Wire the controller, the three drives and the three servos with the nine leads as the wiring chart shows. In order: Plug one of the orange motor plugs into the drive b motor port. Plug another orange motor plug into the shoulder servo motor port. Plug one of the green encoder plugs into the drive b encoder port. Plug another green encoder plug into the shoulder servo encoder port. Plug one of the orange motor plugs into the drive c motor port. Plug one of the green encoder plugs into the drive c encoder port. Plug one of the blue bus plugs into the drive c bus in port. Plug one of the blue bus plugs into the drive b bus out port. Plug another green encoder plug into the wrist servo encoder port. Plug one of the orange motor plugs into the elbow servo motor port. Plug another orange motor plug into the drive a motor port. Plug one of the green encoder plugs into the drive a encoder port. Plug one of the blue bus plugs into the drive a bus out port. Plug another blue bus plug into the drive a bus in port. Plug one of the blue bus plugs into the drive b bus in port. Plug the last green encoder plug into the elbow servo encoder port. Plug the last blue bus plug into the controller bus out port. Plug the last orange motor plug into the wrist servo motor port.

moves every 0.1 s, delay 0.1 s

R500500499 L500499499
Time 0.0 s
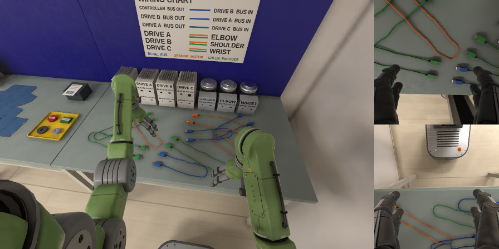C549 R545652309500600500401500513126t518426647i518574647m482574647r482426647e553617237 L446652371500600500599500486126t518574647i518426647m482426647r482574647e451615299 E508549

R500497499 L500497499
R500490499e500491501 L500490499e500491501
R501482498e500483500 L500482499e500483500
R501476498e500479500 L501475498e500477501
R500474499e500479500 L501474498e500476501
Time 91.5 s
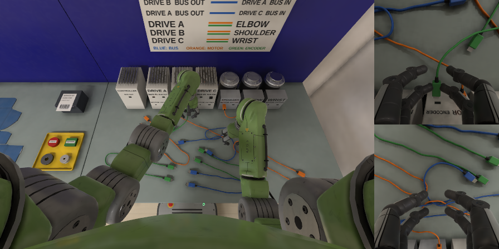C562 R555677323500600502400500500028t518478646i518522646m482523647r482477647e551631245 L503689366500600500400500500032t518524647i518476647m482487645r482513645e473617294 E500562

L499499498501500500500
hold
hold
L499500501
L498500504
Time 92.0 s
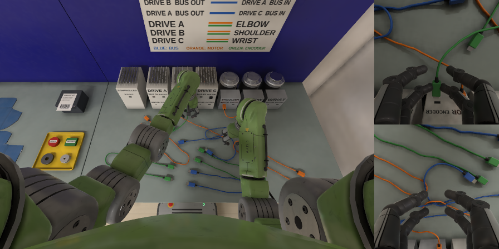C562 R555677323500600502400500500028t518478646i518522646m482523647r482477647e551631246 L503689366500600501400500500032t518524647i518476647m482487645r482513645e473617295 E500562

L497500507
L498501508
L499502507
L499501506
L500501504
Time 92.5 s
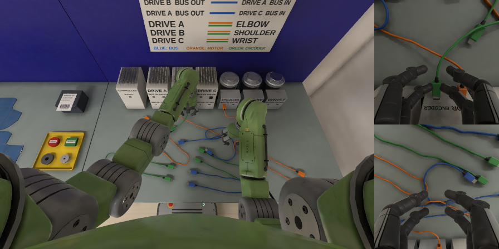C562 R555677323500600502400500500028t518478646i518522646m482523647r482477647e551631246 L502690370500600500400500500032t518524647i518476647m482487645r482513645e474615298 E500562

L500500503
L500497503
L499496503
L500497504
L500498505
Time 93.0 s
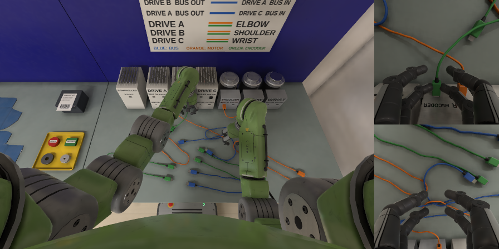C562 R555677323500600502400500500028t518478646i518522646m482523647r482477647e551631246 L502690372499600500400499500032t518524647i518476647m482487645r482513645e475614301 E500562

L500498506
L500497506
L500497507
L500497508
L500498508
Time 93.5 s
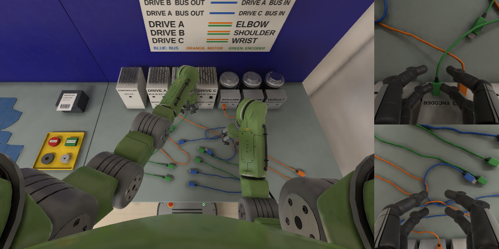C562 R555677324500600503400500500028t518478646i518522646m482523647r482477647e551631247 L502690374499600500400499500032t518524647i518476647m482487645r482513645e475612304 E500562

hold
L500496505
L500497502
L500497499
L500497498
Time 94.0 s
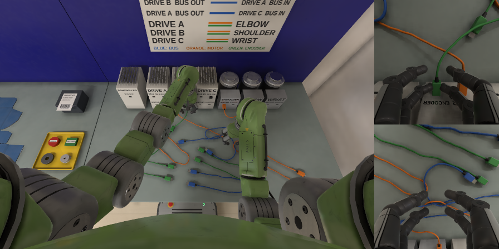C562 R555677323500600502400500500028t518478646i518522646m482523647r482477647e551631247 L502690374499600500400499500032t518524647i518476647m482487645r482513645e475612304 E500562

hold
hold
Lm500534481r500466481
Lm500513495r500487495
L500496498m500499500r500500501
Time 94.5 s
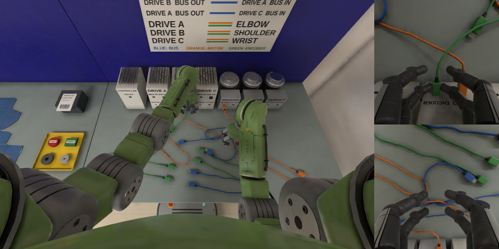C562 R555677323500600502400500500028t518478646i518522646m482523647r482477647e551631246 L502690373500600501400500500032t518524647i518476647m482487646r482514646e475613302 E500562

L500489495t500501500i500499500r500501500
R497499500 L499481488t500501500i500499500
R486499506500502500500 L497477472t500499500i500501500
R472499513500504500500 L491477458t500498500i500502500m500494501r500506500
R460499520500506500500 L475484457m500492501r500507501
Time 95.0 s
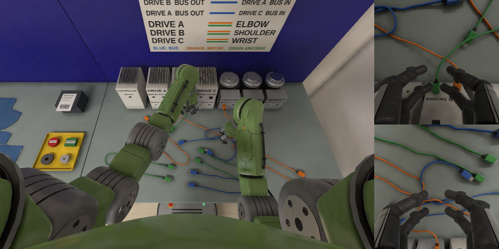C562 R550677325500600502400500502028t518478646i518522646m482523647r482477647e551631247 L501682365500600502400500500033t518524647i518475647m482486646r482515646e473615295 E500562

R452499525500509500500 L459492464
R448499528501511500500 L450497471r500504500
R447499529501512501500 L447500475t500499500i500501500m500498500r500502500
R449499528501512501500 L446501477
R450498527501513501500 L446500476499500501500
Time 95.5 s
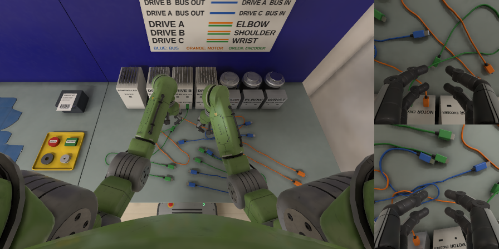C562 R527677338501600502402501518028t518478646i518522646m482523647r482477647e547632264 L482678350500600502400500500030t518523647i518477647m482479647r482522647e461622274 E500562

R450498526501513501500 L447500476500500501500
R449498526501512501500 L447500475
R449499527501510501500 L446500475
R452501526501509501500 L447500477
R464501520501506501500 L447500477
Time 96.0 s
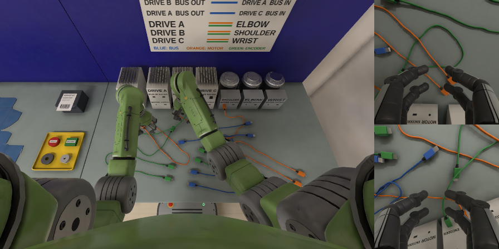C562 R500677353502600501408501540028t518478646i518522646m482523647r482477647e533627284 L453677337500600503400500500028t518522647i518478647m482478647r482522647e453625259 E500562

R479501512501503502500 L450500478
R492501504e497497504 L464500482500500501500e497509492
Re500497500 L479500488
R502499499 L492500494
L498499498
